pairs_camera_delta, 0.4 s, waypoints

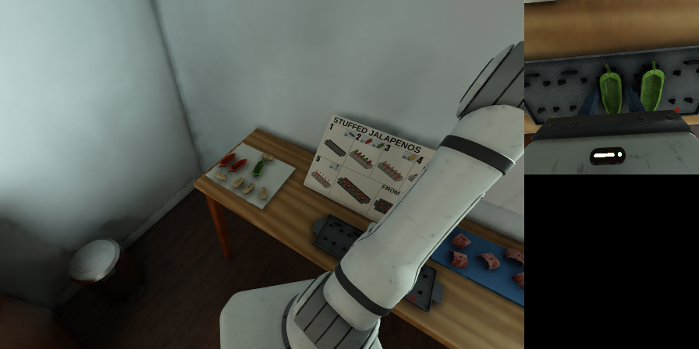R 363 256 744, 0 66 75, 82 42 -37, 47. Base. Head -9 48. Camera 1568, 0 -66 -75

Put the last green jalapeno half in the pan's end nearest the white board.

position x=-5 y=-32 z=-27 rotation rx=+0.0 ry=-1.6 rz=-1.9 | base forward=+0 left=+0 turn_left=+0.0
